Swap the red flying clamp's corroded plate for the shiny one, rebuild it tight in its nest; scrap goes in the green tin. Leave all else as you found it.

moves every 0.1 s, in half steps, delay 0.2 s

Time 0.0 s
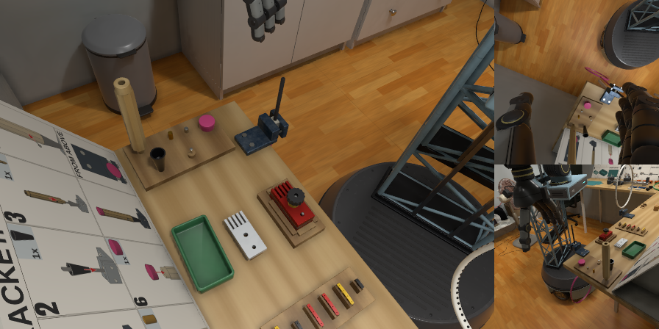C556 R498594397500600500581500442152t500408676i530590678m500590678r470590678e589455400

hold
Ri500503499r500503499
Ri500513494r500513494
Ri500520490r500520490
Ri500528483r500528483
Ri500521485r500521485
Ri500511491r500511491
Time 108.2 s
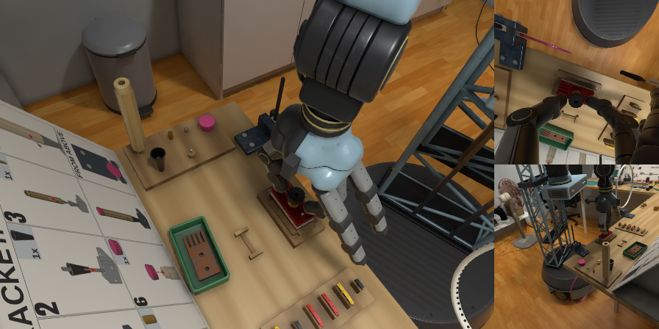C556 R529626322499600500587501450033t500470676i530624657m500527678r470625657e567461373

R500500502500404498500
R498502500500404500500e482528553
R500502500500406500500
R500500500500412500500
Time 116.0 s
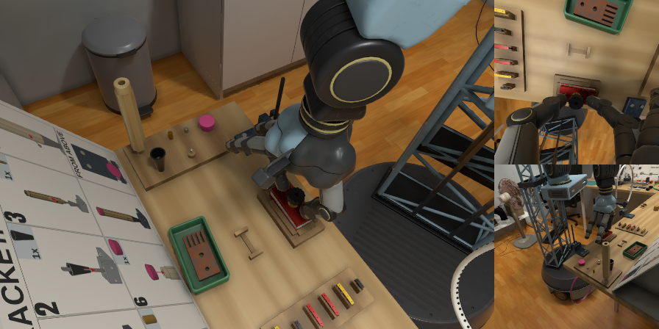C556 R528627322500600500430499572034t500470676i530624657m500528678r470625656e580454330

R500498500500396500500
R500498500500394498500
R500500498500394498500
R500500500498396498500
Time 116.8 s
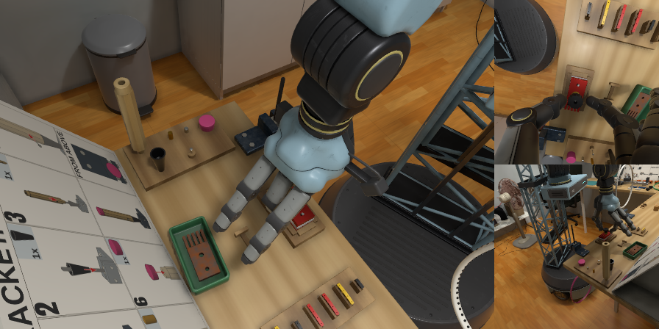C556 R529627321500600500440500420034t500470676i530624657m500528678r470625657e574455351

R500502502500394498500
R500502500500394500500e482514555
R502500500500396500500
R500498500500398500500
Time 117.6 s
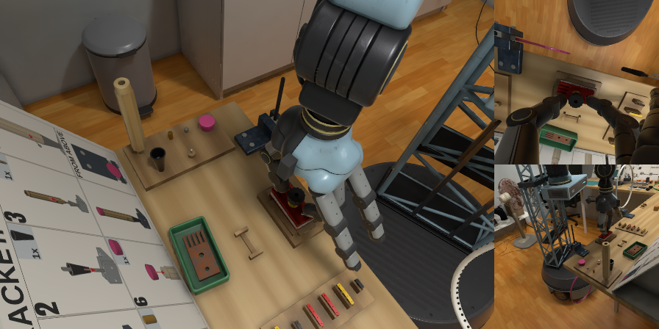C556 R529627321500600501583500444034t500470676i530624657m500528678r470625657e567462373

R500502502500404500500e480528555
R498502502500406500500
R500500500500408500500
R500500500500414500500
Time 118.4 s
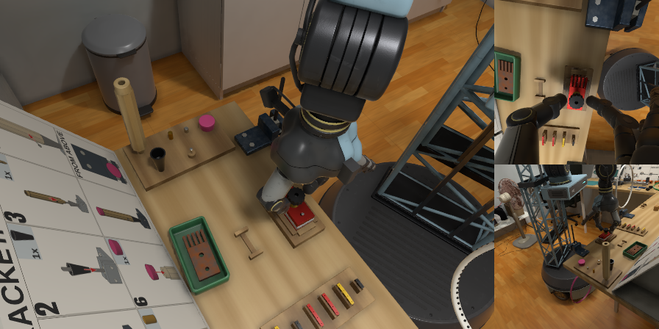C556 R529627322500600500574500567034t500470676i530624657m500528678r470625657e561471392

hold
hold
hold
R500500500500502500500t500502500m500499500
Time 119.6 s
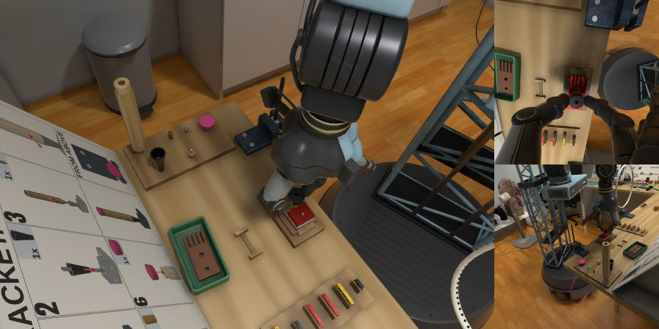C556 R529627322500600500588500548022t500476676i530624657m500521678r470625657e562468387

R500500500500594500500i500492506m500486495r500492506
R500498500500596500500i500492506r500492506
R500498498500598500500i500492506r500492506
R500498498500598500500i500492505r500492505
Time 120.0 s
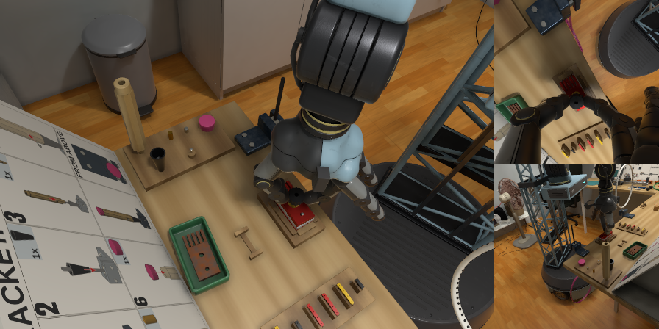C556 R529627322500600500599500489020t500477675i530618663m500520677r470618663e565464380

R500498500500598500500i500492505r500492505
R500498498500600500500i500492505r500492505e514484453
R500500498500604500500i500492505r500492505
R500500500502606500500i500492504r500493504
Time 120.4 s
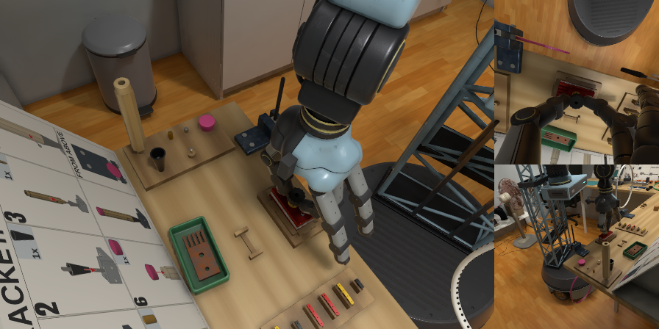C556 R529627321500600500557500418020t500477675i530607670m500520677r470607670e569459366

R500500498502606500500
R500498500500606500500i500495502
R500500500500606500500
R500500500500606500500i500497501r500498501e512494459
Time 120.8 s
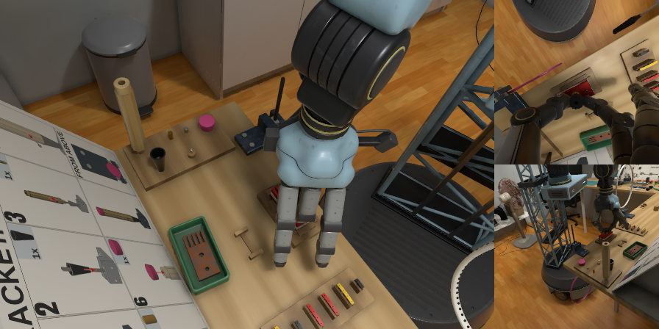C556 R529627321500600501480501402019t500477675i530598675m500520677r470599675e572456355

R498498500500606500500
R500500500500606502500
R500500500502606502500
R500498500500606500500
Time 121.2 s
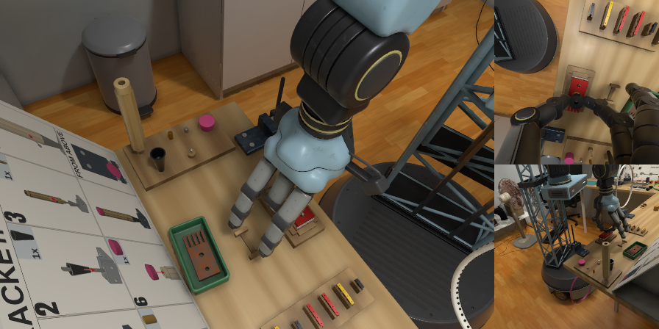C556 R529627321500600500420500439020t500477675i530595676m500520677r470598675e574455348

R500500500500606500500
R500500502500606500500
R502500500500606500500e512500461
R502500500500606500500
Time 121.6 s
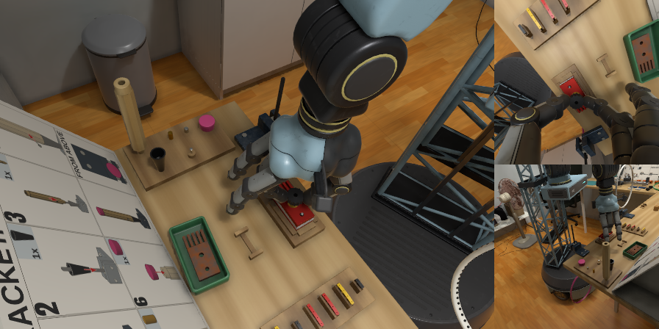C556 R528627321500600500401500517019t500477675i530594676m500520677r470598676e578454338

R502500500502606500500
R502500500502606500500
R500500500500606502500
R500500500500606502500e514504461
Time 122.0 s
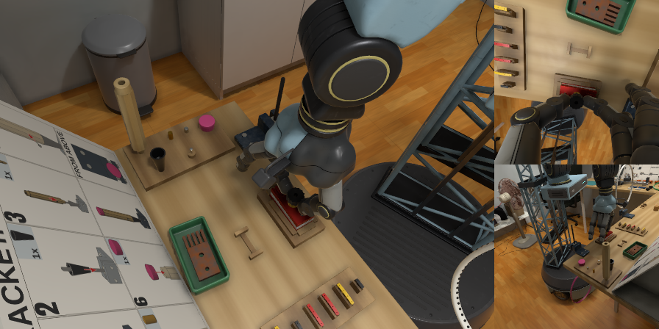C556 R528627322501600500445500583020t500477675i530594676m500520677r470598676e580455328

R500498500500606500500
R500500500500606500500
R502500498502604500500
R502500498502604500500
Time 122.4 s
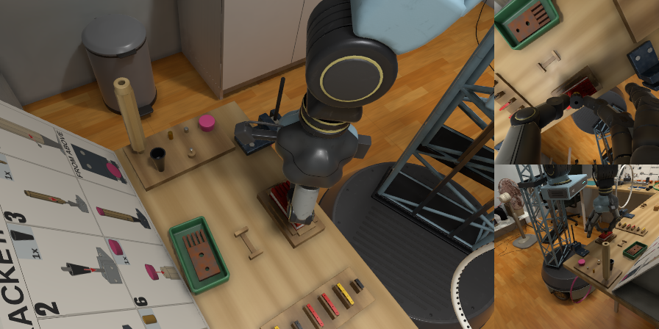C556 R529627322500600500523500597020t500477675i530594676m500520677r470598676e583456319

R500500498500604502500
R500500500500596502500
R502498500500574500500
R500500500500552500500
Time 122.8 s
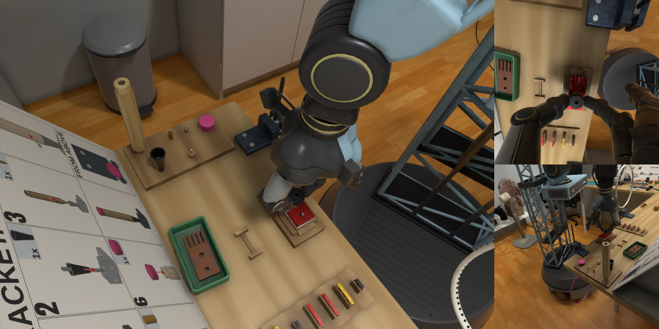C556 R529627322500600500586500551020t500477675i530594676m500520677r470598676e587459308

R500500500500532500500
R500500500500516500500
R500500500500506500500
hold
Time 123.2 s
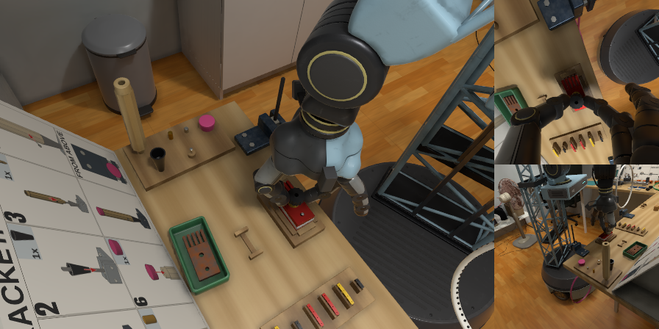C556 R529627322500600500600500509019t500477675i530594676m500520677r470598676e589461301

hold
R500498500500498500500t500506498m500490497
R500500500500496500500t500502499m500497499
R500500500500490500500t500499500m500501500e498496510
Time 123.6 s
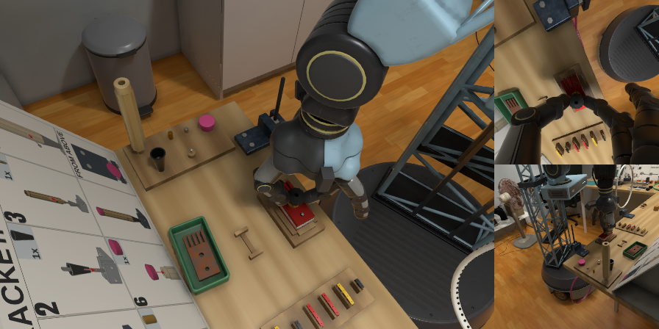C556 R529627322500600500600500507019t500477675i530594676m500520677r470598676e589461301

R500498500500482500500e497494514
R500498500500466500500t500499500m500501500
R500500500500448500500t500499500m500501500
R500500502500426500500t500497500i500502499m500504500r500502499
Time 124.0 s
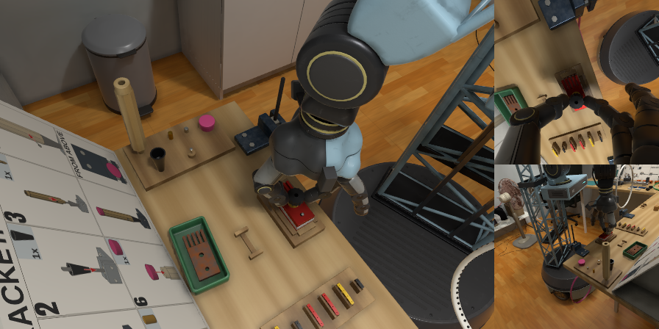C556 R529627322500600500599500515023t500475676i530594676m500522678r470598676e589461303

R500500502500406500500t500495500m500505500
R500500500500398500500m500503500
R500500500500398500500t500498500i500513494m500502500r500512493
R500500500500398500500i500520489r500516490e484488553
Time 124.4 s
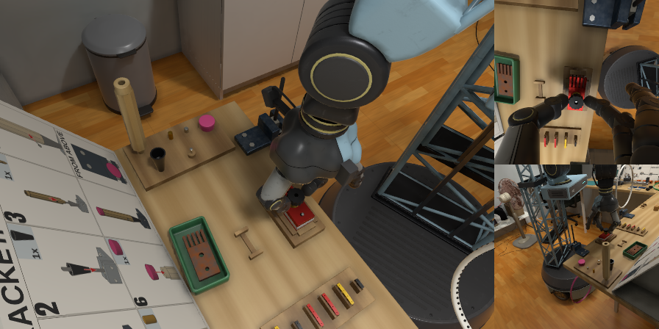C556 R529627322500600500577500564029t500473676i530595675m500525678r470599675e586458310

R500498500500398500500r500519487
R498498500500398498500i500515489r500513490
R500500500500398498500i500511491r500510492
R500500500498398500500r500506495
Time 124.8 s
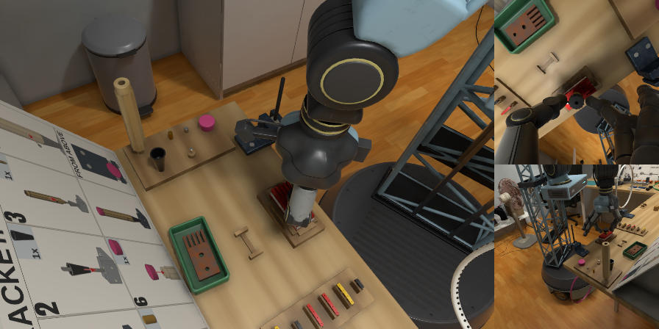C556 R529627322500600501499499600033t500471676i530614665m500527678r470616664e583456322

R500498500498398500500i500505496
R500498500500398498500
R500500500500398498500r500501499
R500500500500398500500
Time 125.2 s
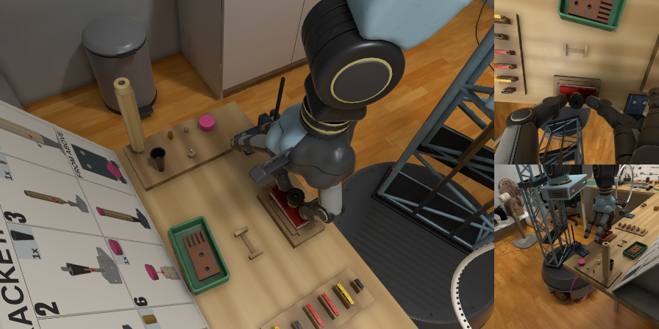C556 R528627322500600501428499570033t500471676i530625657m500527678r470624658e580454331

R500500500500398500500e484500549
R500500498500398498500
R500500500500398498500
R500500500500398498500
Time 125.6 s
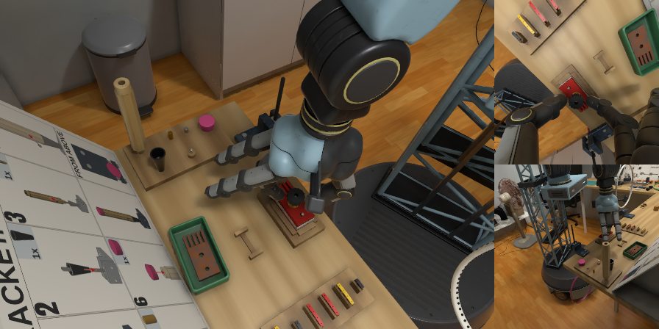C556 R528627321500600501400500498033t500471676i530625657m500527678r470624657e577454341

R502500500498400500500
R500500500498400500500
R500500500500398498500
R500500498500398498500
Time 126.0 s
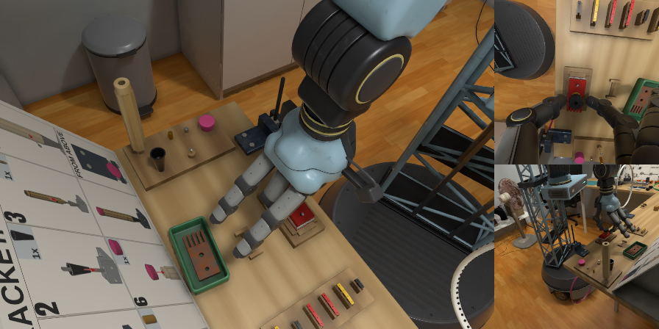C556 R529627321500600500431500428033t500471676i530625657m500527678r470625657e574455350

R500500500500398500500
R502500502500398500500
R502500500500398500500
R500500500500398500500e482516557
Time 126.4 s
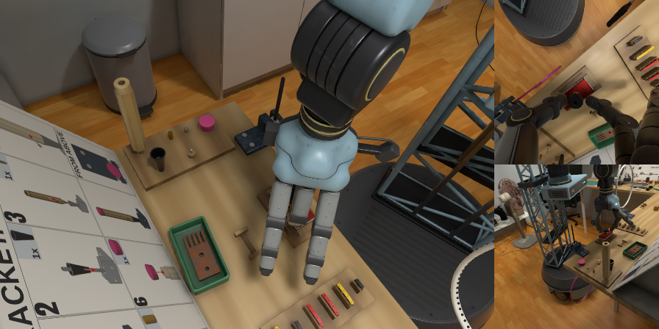C556 R529627321500600501493501400033t500471676i530625657m500527678r470625657e572457357

R502500500500398498500
R502500502500400498500
R500500500500402500500
R500500500500404500500
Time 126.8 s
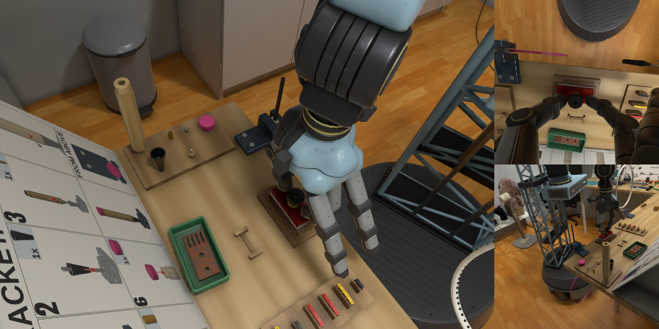C556 R529627321500600501573501431033t500471676i530625657m500527678r470625657e567461371

R500500502500404498500
R500500502498404498500
R500500500498406500500
R500500500500420500500e486524543
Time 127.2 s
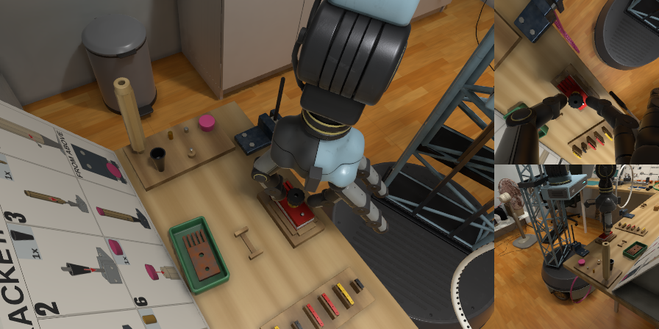C556 R529627322500600501600500499033t500471676i530625657m500527678r470625657e564466382

R500502500500440500500
R500500500500460500500
R502500500500478500500
R500500500500490500500
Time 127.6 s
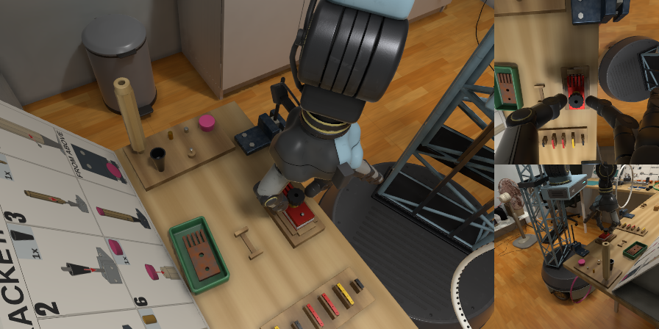C556 R529627322500600500586500552033t500471676i530625657m500527678r470625657e561470390

hold
hold
hold
R500500500500502500500t500502500m500498500
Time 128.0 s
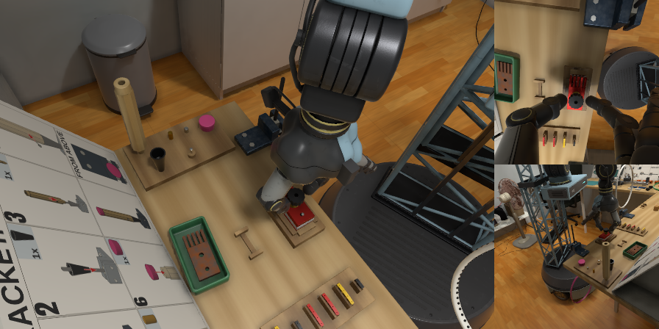C556 R529627322500600500582500558033t500471676i530625657m500527678r470625657e561471390

R500500500500504500500t500505500m500495500
R500500500500510500500t500508500m500491500
R500500500500518500500t500505500m500495500
R500500500500534500500t500499500m500495500
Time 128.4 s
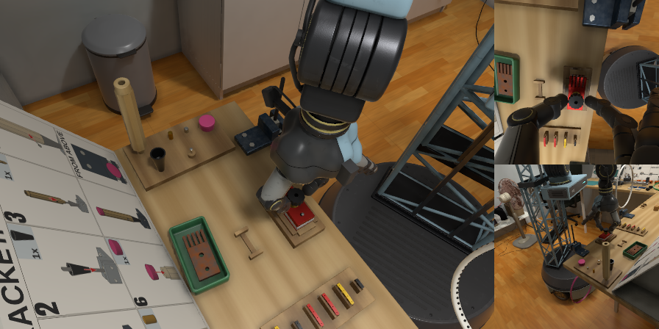C556 R529627322500600500583500556027t500473676i530625657m500524678r470625657e561470390

R502500498500550500500t500503499m500494498r500499501e507486478
R502500498500570500500t500510496i500496503m500485494r500494505
R500500498500586502500t500516494i500492506m500477490r500493506
R500500498500594502500t500517494i500493506m500477490r500492506
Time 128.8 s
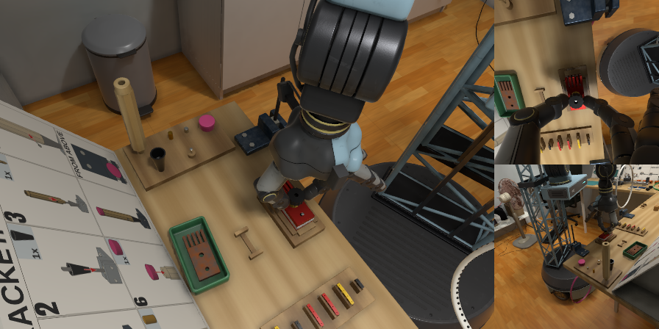C556 R529627322500600500596500528022t500475676i530625657m500520678r470624657e562468387

R500498498500596500500i500492506m500477490r500492506
R500500500500598500500i500492506r500492506e512482457
R500500500500600500500i500492506r500492505
R500500500500600500500i500492505r500492505
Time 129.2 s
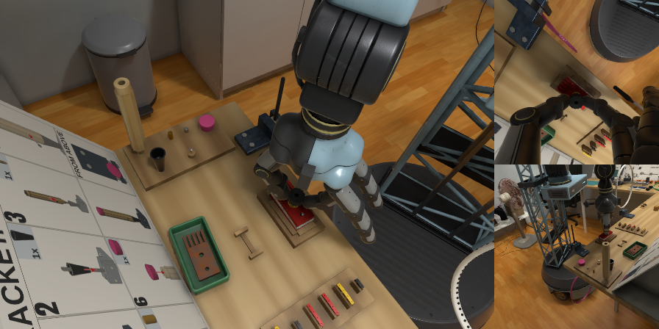C556 R529627321500600500586500449019t500477675i530614666m500519677r470613666e566462373

R500500498500600500500i500492505r500492505
R500498498500602500500i500492505r500492505
R498498498500606500500i500492504r500492505
R498500498500606500500
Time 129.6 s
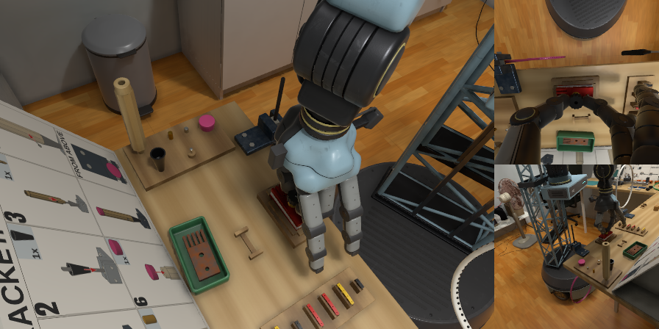C556 R529627321500600500526500403019t500477675i530604672m500519677r470604672e570458363

R500500500500606500500
R500500500500596500500i500496502r500499500
R500500500502572500500
R500500500502548500500
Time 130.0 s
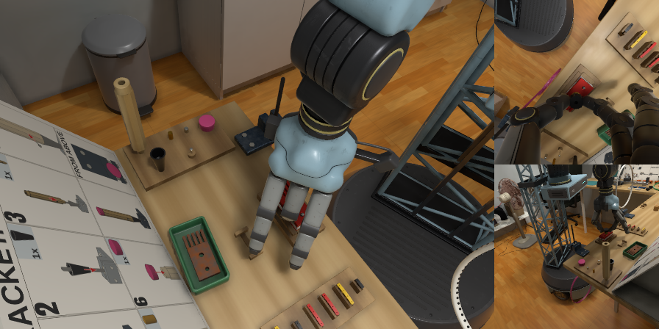C556 R529627321500600500449500414019t500477675i530598675m500519677r470598675e573456352

R500500498500528500500i500498501r500498501
R500498500500514500500
hold
hold
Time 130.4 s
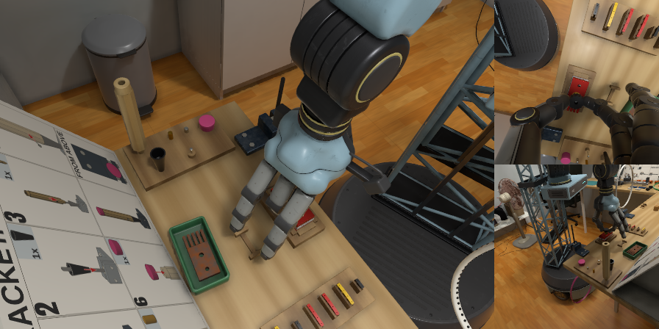C556 R528627321500600501429500430019t500477675i530595676m500519677r470597676e574455348

R500500500500500500500
hold
hold
hold
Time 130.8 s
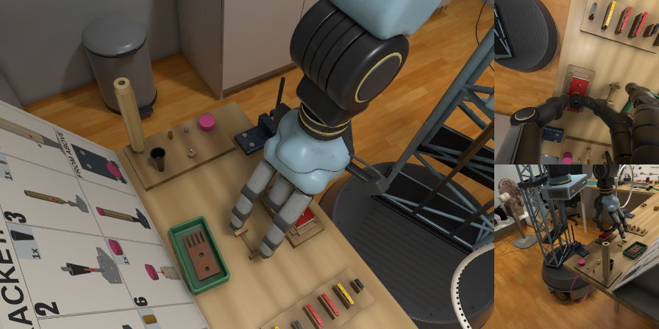C556 R528627321500600501429501430019t500477675i530595677m500519677r470596676e574455348

hold
R500500500500508500500
R500500500500518500500
R500500498500534500500
R500500500500550500500
R500500500500568502500e507498480
